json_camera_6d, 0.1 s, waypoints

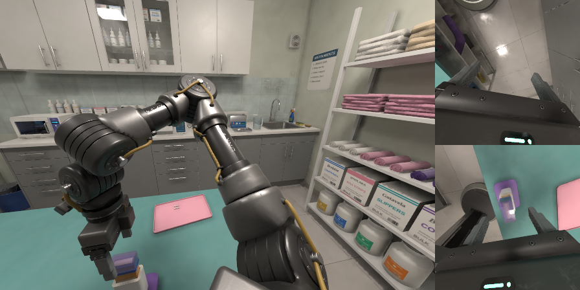R -234 253 347, 0 94 34, -21 -33 92, 86. L -548 386 -199, 0 94 34, -44 31 -85, 110. Base. Head -64 20. Camera 557, 0 -94 -34
{"right": {"position": [-0.234, 0.253, 0.347], "rotation": [-0.977, 0.071, -0.201, -0.213, -0.334, 0.918], "gripper": 0.086}, "left": {"position": [-0.548, 0.386, -0.199], "rotation": [0.899, 0.151, -0.410, -0.437, 0.308, -0.845], "gripper": 0.110}, "base": [0.000, 0.000, 0.000], "head": [-1.120, 0.349]}

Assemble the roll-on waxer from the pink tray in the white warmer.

{"right": {"position": [-0.234, 0.218, 0.335], "rotation": [-0.977, 0.073, -0.200, -0.213, -0.333, 0.918], "gripper": 0.110}, "left": {"position": [-0.548, 0.385, -0.199], "rotation": [0.900, 0.151, -0.410, -0.437, 0.308, -0.845], "gripper": 0.110}, "base": [0.000, 0.000, 0.001], "head": [-1.118, 0.350]}
